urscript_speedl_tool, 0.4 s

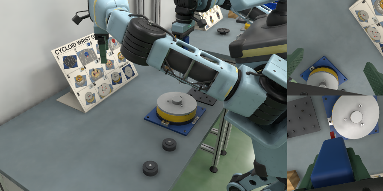R 155 422 995, 0 100 0, -55 0 -84, 42. L -146 387 890, 0 100 0, -7 0 100, 110. Base. Camera 688, 0 54 84, 100 0 0

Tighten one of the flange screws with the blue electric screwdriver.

speedl(in_tool([0.072, 0.101, 0.014, 0.00, 0.00, 0.00]), a=5) # right
rq_move(181) # right
speedl(in_tool([0.000, 0.000, 0.000, 0.00, 0.00, 0.00]), a=5) # left
rq_move(1) # left
set_base([0.000, 0.000, 0.000])
